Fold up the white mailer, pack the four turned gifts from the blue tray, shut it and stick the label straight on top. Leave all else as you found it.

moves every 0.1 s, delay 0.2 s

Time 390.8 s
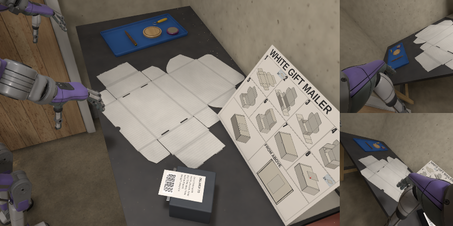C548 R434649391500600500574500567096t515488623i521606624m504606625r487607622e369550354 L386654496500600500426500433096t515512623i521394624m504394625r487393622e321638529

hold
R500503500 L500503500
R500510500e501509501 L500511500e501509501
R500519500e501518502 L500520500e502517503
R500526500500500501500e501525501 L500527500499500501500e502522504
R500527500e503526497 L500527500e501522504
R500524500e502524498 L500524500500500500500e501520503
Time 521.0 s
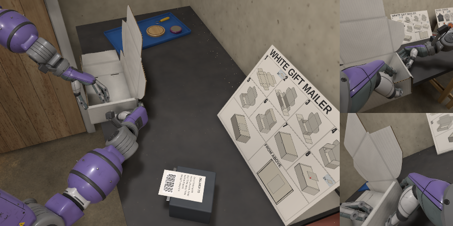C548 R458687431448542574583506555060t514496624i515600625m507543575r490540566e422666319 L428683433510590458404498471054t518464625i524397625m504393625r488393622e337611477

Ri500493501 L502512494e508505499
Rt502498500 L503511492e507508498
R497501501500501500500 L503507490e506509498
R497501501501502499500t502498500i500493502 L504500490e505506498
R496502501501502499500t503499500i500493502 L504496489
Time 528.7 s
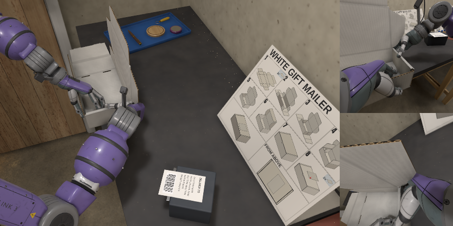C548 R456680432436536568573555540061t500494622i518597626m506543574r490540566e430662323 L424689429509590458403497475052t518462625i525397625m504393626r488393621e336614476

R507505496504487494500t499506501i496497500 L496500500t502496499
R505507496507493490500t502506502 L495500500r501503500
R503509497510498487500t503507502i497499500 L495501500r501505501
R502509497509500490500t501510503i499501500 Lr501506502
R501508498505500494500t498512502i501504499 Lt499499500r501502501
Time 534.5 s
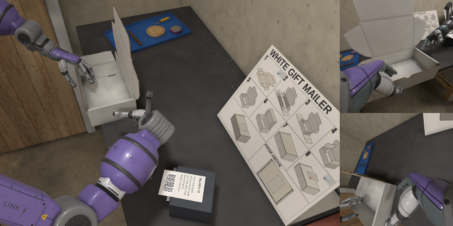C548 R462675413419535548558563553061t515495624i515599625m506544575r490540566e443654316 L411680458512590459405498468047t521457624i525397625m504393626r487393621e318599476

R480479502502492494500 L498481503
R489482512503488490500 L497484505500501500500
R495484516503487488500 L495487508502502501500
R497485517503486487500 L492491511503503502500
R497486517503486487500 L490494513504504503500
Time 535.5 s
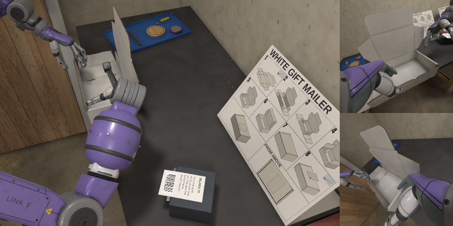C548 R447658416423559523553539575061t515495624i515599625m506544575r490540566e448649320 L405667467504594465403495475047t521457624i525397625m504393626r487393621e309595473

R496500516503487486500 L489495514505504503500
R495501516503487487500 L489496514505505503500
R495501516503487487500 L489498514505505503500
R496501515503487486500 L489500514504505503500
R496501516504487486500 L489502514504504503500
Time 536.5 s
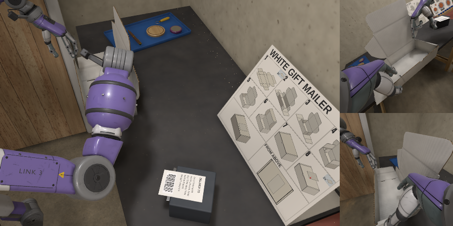C548 R444659432453588501522511597061t515495624i515599625m506544575r490540566e452641339 L394665482491598482401489489047t521457624i525397625m504393626r487393621e305595471

R494504515504486487500 L489503514505505503500
R495505514504487486500 L489502514505505502500
R495504514504487486500 L489502513505504502500
R495504514503487487500 L489502513505504503500
R495504514503487488500 L490502513505504503500
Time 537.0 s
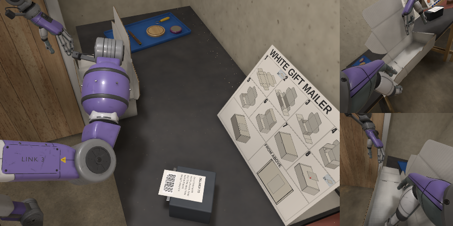C548 R442661439476597498500502600061t515495624i515599625m506544575r490540566e452638346 L388666489486599492401485496047t521457624i525397625m504393626r487393621e304595471

R497502509502492492500 L494501509503503502500
R499501503
R500500500500500499500
hold
hold
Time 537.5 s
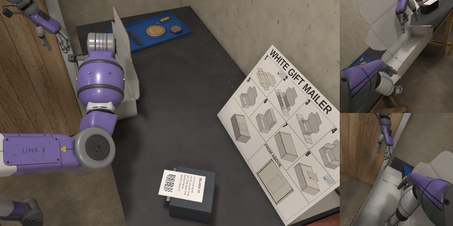C548 R441663444493600499483500599061t515495624i515599625m506544575r490540566e451636351 L384667495482598499402482501047t521457624i525397625m504393626r487393621e303595470

hold
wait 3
L499500499
hold
hold
hold
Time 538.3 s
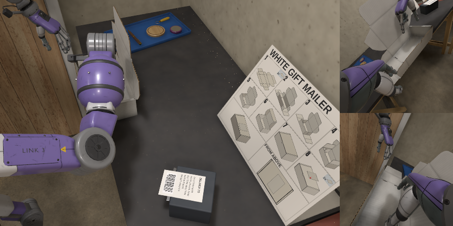C548 R441663444493600499483500599061t515495624i515599625m506544575r490540566e451636351 L384667494482598499402482501047t521457624i525397625m504393626r487393621e303595470

Lt501475486i497491497m500513501r500509501
Lt503464476i498492497m499519501r499519503
Lt504467475i500492497m499518501r498519503
Lt504480476i501492496m499519498r497519501
Lt503491483i501493496m500518497r499519499
Lt501496490i501493496m501518496r500518498
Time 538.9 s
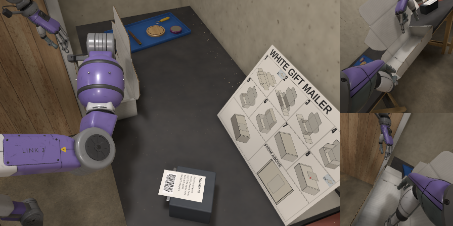C548 R441663444493600498483500599061t515495624i515599625m506544575r490540566e451636351 L384667494482598499402482501011t523426604i523389622m504410627r486409624e303595470

Lt504499496i501492496m501517495r502518496
Lt505499498m501516494r502517495
Lt505499498i501493496m501516492r502517494
Lt505500498i501493495m501515491r502516493
Lt505500499i501493495m500514490r502515491
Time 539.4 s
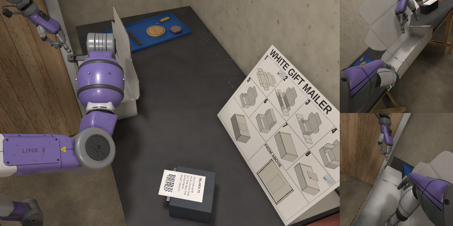C548 R441663444493600498483500599061t515495624i515599625m506544575r490540566e451636351 L384667494482598499402482501000t530417588i524381618m504438620r486438620e303595470

Lt505500499i500493495m500513489r502514490
Lt505500499i500493495m500512489r502513489
Rt500499500i501501500m500499504r500500501 Lt505500498i500493495m500510488r502512489
Rt500497500i502503500m500502521r500499513 Lt505500498i501493495m500509488r502511488
Rt500494499i504506499m498523541r499508537 Lt504500499i501494495m500508487r502510487
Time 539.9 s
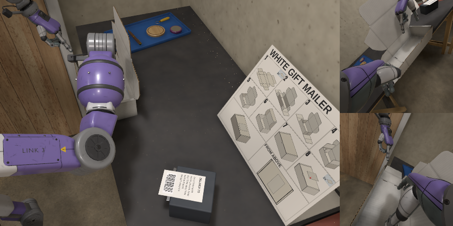C548 R441663444493600499483500599061t515495624i515599625m506544575r490540566e451636351 L384667494482598499402482501000t537417586i525374614m505460604r490461607e303595470

Rt500494499i505505499m498555544r497544553 Lt494501502i501494494m500507487r501509487
Rm499553529r498561542 Lt490500503i501494494m500504489r501505489
Rm500540509r499552518 Lt489500502i501494494m500501492r500502492
Rm500518500r500527501 Lt492500501i501494494m500499494r500500494
Ri500502499r500513498 Lt494500500i500494494m500498495r500499494
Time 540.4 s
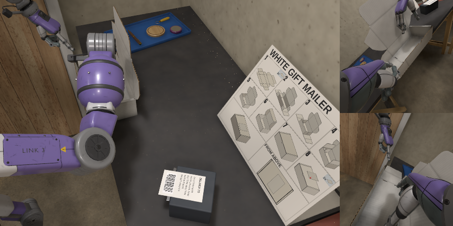C548 R441663444493600498483500599093t515488623i521604625m504589625r488576622e451636351 L384667494482598499402482501000t536417586i526367608m505472585r492477587e303595470

Rm500503500 Lt496500500i500494494m500498495r500499495
Rr500504499 Li500494494m500497496r500499495
Ri500503499 Li501494493m500497495r500498495
R498500501 L498500500i501495493m500497495r500498495 B500500499
R497500502500499500500 L496500500500499500500m500497495r500498495 B501500497
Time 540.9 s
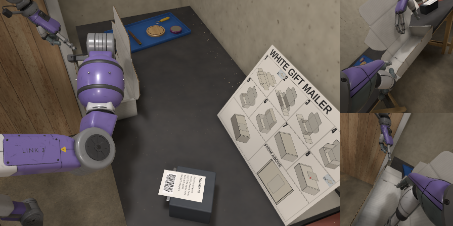C548 R441663444493600499483500599096t515488623i521602625m504606625r487606622e451636351 L384667494482598499402482501000t527416587i526360602m505470576r492476578e303595470

R495500502 L493500500i500496495m500497496r499498495 B502501494
R494500503500498500500 L491500500500498500500m500497496r499498495 B502501492
R492500504500498500500 L489500500500498500500m500496496r499497496 B502501490
R490500504500497500500 L486500500500498500500i500499498r500497496 B503501488
R489500504500497500500 L484500499500498500500m500496497r500497496 B504501486
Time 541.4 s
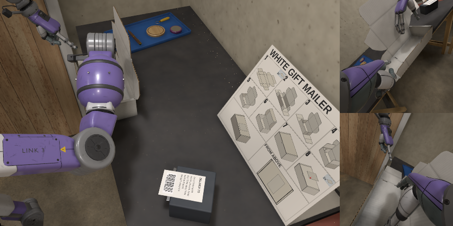C548 R441663444493600499483500599096t515488623i521604625m504606625r487607622e451636351 L384667494482598499402482501000t527416587i527356596m505465568r491472569e303595470

R488500506500497500500 L483500500500497500500r500497496 B504501485
R487500507500497500500 L481500499500496500500i501497497r500497496 B505502483
R485500506500496500500 L479500499500496500500r499496497e482502488 B505502481
R483500507500496500500 L477500499500496500500i501498497r499496497e481503487 B505502480
R483500507500496500500 L476500499500496500500i500502502r499496497e479504486 B505502479
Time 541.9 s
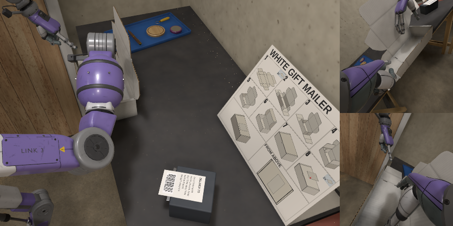C548 R441663444493600498483500599096t515488623i521604625m504606625r487607622e450636351 L384667494482598499402482501000t527416587i526357597m505460564r491467563e303595470

R482499508500496500500 L475499499500496500500e478505485 B506502478
R481500508500495500500 L474500499500495500500e479505484 B506502477
R481501509500495500500 L472501499500495500500e478505482 B507502475
R481501508500495500500 L472501498499495501500e477504481 B507502475
R480501508500495500500 L472500498499495501500 B507502475
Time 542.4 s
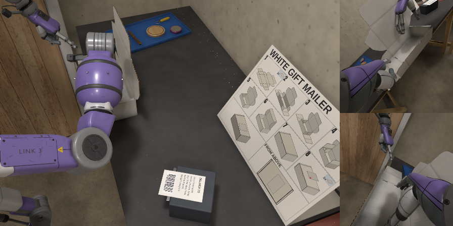C548 R440663444494600498483501599096t515488623i521604625m504606625r488607622e449636351 L384667494483598499402483500000t527416587i527357597m505460564r490462559e302598469

R480500509500495500500 L472499499500495500500 B506502475
R480499509500495500500 L471500499500495500500 B506502475
R479499509500495500500 L470500499500495500500 B507502474
R480500509500495500500 L472500498500495500500e480503479 B507502474
R481501509500495501500 L473500499500495500500 B507502475
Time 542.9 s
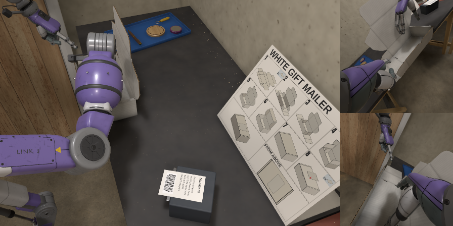C548 R441663444494600498483501599096t515488623i521604625m504606625r488607622e448636351 L384667494482598499402482500000t527416587i527357597m505460564r490462559e303599467

R481500508501495501500 L473500499500496500500 B506502476
R481500508501496500500 L473500499500496501500 B506502477
R482500507500496500500 L474500499500496501500 B506502477
R483500508500496500500 L476500499500495500500e485501481 B506502478
R484500507500496500500 L477501499500496500500e485502481 B505502479
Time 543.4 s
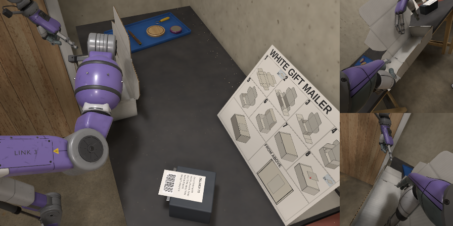C548 R441663444493600499483500599096t515488623i521604625m504606625r487607622e447637350 L384667494482598499402482501000t527416587i527357597m505460564r490462559e305599464

R485500507500496500500 L479500499500496500500e487501483 B505502482
R485499506500496500500 L480500499499496500500e488498485 B504502483
R488500505500497500500 L482500499499497500500e491500487 B504501485
R489500505500498500500 L485500500500498500500 B504501486
R491500504500498500500 L487500499500498500500 B503501488
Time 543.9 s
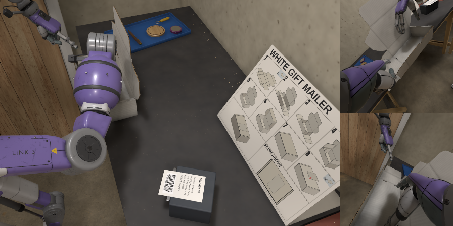C548 R441663444493600499483500599096t515488623i521604625m504606625r488607622e446636351 L384667494482598499402482501000t527416587i527357597m505460564r490462559e307599461

R492500503500498500500 L489500500500498500500 B503501489
R493500503500498500500 L491500500500498500500 B502501492
R494500502 L493500500 B502501494
R497500502 L496500500 B501500496
L497500500
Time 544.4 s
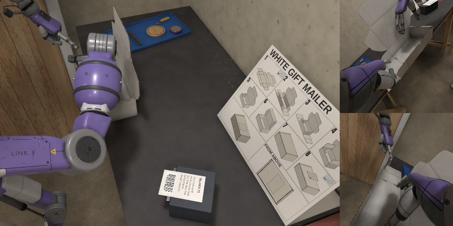C548 R441663444493600499484500599096t515488623i521604625m504606625r488607622e446637350 L385667494482598499402482501000t527416587i527357597m505460564r490462559e309599459

hold
hold
hold
hold
hold
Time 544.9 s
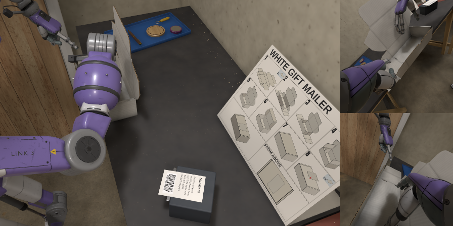C548 R441663444493600499484500599096t515488623i521604625m504606625r488607622e446636351 L384667494482598499402482502000t527416587i527357597m505460564r490462559e309599459

hold
R500499500 L500499500
Re503504502 Le500503498
Re505509503 Le501505496
Re506512504 Le501507496
R500499500e505509503 L500500500e501506497
Re503505502
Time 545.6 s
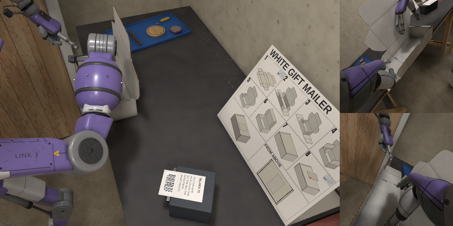C548 R441663444493600499484500599096t515488623i521604625m504606626r488607622e447638351 L384667494482598499402482501000t527416587i527357597m505460564r490462559e309600458

hold
hold
hold
hold
hold
hold
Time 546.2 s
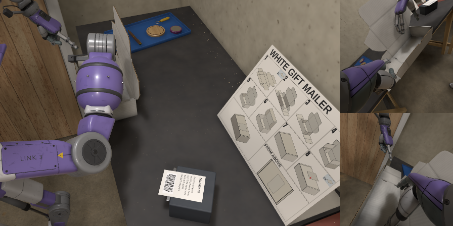C548 R441663444493600499484500599096t515488623i521604625m504606626r488607622e448641352 L384667494482598499402482502000t527416587i527357597m505460564r490462559e310601457

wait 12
R501509501t500509502i500495501m500495500r500495500e502499497 L515506514500502500500
R502520502500499500500t500515502i500489501m500489500r500490500e505497494 L529513529501504499500
R502534502t500515501i500490500m500489500r500489500e508496491 L537517537501505499500
R501542501t500511500i500494499m500489500r500489500e509495490 L535516536501505499500
R500547499t500509499i500493499m500488500r500489500e508495491 L535516534501505499500
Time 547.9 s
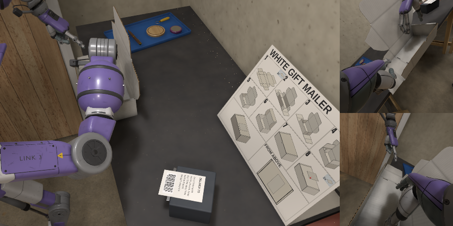C548 R442668444493600499483500599083t515499625i521595627m504599626r488599622e449640351 L392670501483599500402483505000t527416587i527357597m505460564r490462559e315603464

R501547498t500509500i500489500m500488500r500489500e506495494 L537517533501505499500
R501540499t500505500i500489500m500490500r500490500e500502497 L539520529501507499500
R501534500t500504500i500496500m500495500r500495500e495508499 L543522526501509499500
R500525500m500499500r500497500e493510501 L543523522501509500500
R499518500t501513498i500494499m500497499e495507501 L540521520501508500500
